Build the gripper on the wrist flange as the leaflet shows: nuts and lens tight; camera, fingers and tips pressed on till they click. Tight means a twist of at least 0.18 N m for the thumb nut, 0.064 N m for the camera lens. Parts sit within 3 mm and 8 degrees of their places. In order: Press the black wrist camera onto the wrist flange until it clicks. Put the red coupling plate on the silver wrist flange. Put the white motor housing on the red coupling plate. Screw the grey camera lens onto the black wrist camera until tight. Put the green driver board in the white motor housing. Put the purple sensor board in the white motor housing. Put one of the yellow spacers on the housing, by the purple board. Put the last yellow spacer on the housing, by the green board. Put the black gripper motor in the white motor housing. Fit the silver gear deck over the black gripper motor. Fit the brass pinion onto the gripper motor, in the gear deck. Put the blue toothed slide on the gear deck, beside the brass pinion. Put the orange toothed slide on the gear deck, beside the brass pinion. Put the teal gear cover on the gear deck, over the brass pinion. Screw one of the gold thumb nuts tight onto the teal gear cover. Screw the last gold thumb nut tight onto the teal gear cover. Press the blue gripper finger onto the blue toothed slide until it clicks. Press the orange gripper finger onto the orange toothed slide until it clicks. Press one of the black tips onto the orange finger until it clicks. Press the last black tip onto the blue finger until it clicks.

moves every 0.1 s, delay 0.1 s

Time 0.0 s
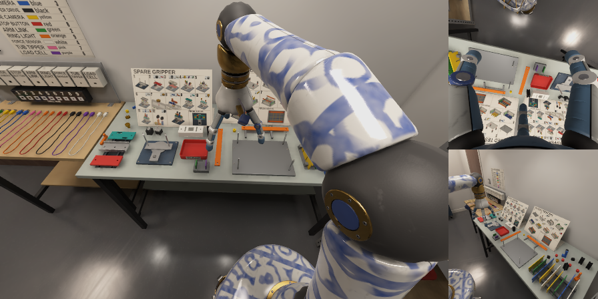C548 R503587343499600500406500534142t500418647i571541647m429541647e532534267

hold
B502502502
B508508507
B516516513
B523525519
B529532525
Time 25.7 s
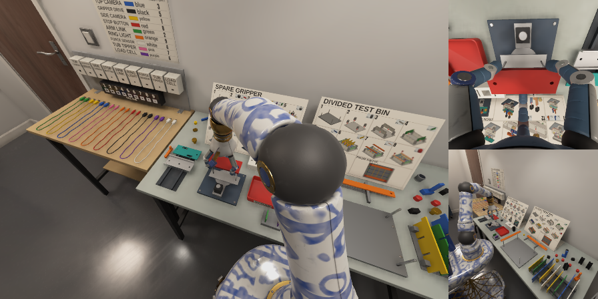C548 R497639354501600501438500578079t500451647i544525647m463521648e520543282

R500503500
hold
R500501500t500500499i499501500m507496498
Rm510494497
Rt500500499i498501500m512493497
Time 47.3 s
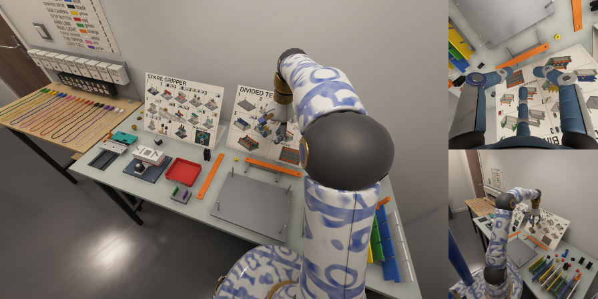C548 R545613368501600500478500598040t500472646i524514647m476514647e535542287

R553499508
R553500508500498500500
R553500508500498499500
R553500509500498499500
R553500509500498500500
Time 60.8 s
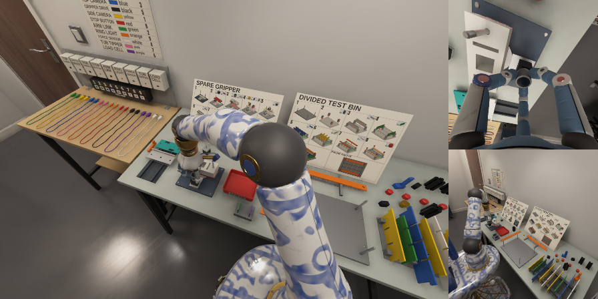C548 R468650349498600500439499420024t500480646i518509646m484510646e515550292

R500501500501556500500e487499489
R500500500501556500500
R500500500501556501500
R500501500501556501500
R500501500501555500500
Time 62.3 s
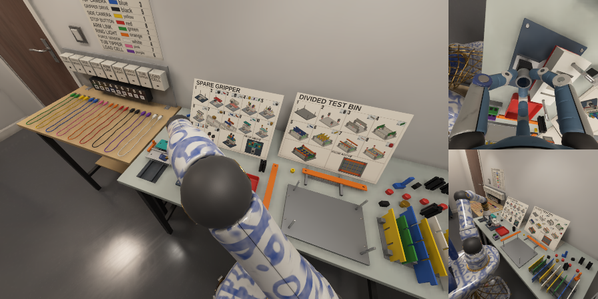C548 R468650349504600500560498580024t500481646i517510646m483510646e494555280

R500501499501555500500
R500500499500555500500e486509494
R500501499500555500500
R500500499501555500500
R500501499500555500500
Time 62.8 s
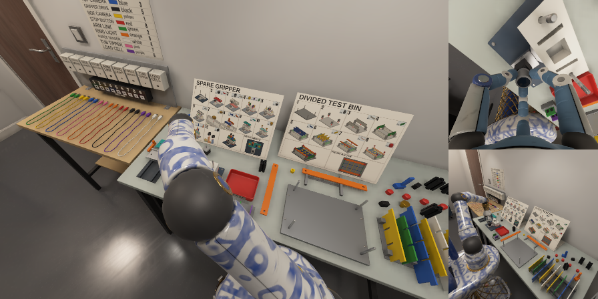C548 R468650349501600497598498478024t500481646i518510646m483510646e487560277

R500501499500552500500
R500500499500532500500
R500500499500511500500
hold
hold
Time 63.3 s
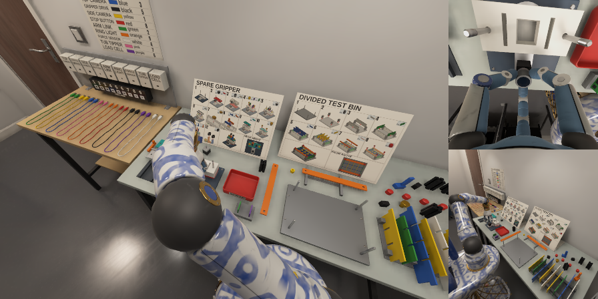C548 R468650349499600497568498427024t500480646i518510646m483509646e484562275

Rt500504499i494498498m504497499
Rt500501499i498499499m501499499
Rt500499500i501500500m499500500
Rt500499500i501501500m499501500
R500501499t500498500i501501500m498501500
Rt500498500i502502500m497501500
Rt500497500i502502500m497502500
Rt500498500
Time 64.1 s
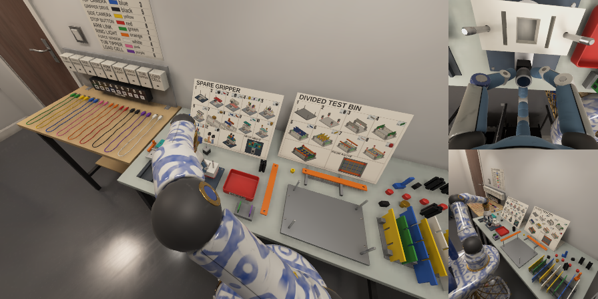C548 R468650349499600497568498427030t500477646i521511647m481511646e485562275

Rm498501500
Rt500499500m498501500
R500499500500497500500
R500499500500478500500t500499500
R501499500500458500500e506495502
R501499500501450500500
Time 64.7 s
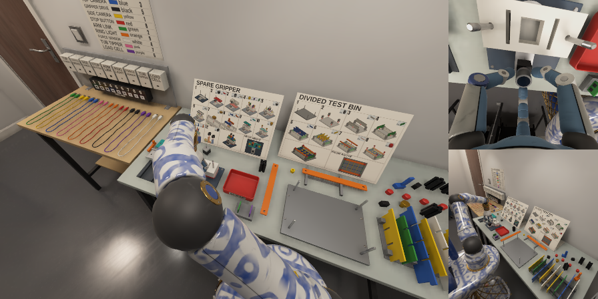C548 R468650349500600497578498437035t500475646i522512647m478512646e485561276

R500499500501449500500
R501498501501448500500
R501499501500448500500
R500499500500448501500
R500499500500448501500
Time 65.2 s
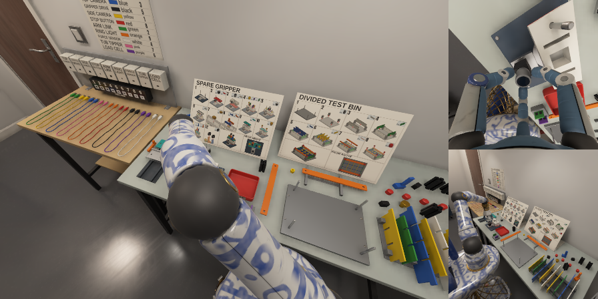C548 R468650349502600499596499528035t500474646i522512647m478512646e491557278

R500499500500448501500
R500499501499448500500e509496506
R501499500499448500500
R500500500499448500500
R500500500499449500500
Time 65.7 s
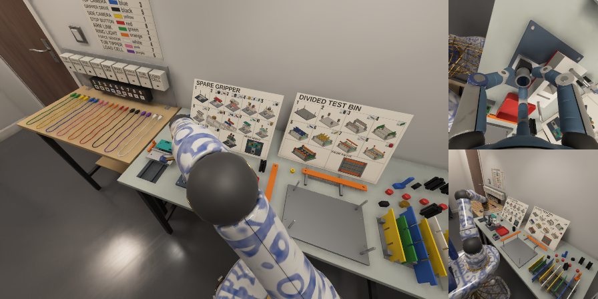C548 R468650349501600500520500598035t500474646i522512647m478512646e499553282

R500500500500448500500
R500499500500448500500
R501499500499448500500
R500500501499448500500e507500506
R500500501499448499500
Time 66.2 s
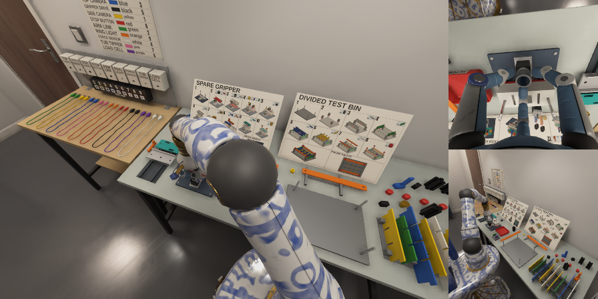C548 R468650349500600500437500577035t500474646i522512647m478513646e504551285

R500500500500448499500
R501500500500449500500
R500500500499449500500
R500500500499448500500
R500500500499448500500
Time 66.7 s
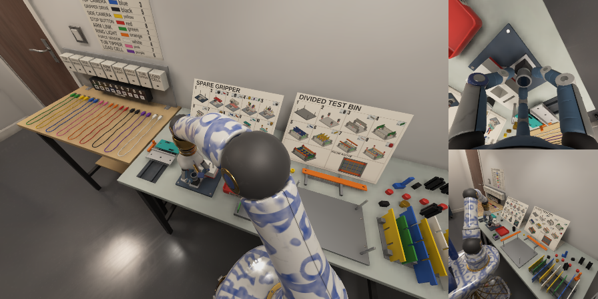C548 R468650349501600500400501491035t500474646i522512647m478512646e509551289

R500499500499448500500
R500499500500448500500
R501500500500452500500e506500504
R501500500500470500500
hold
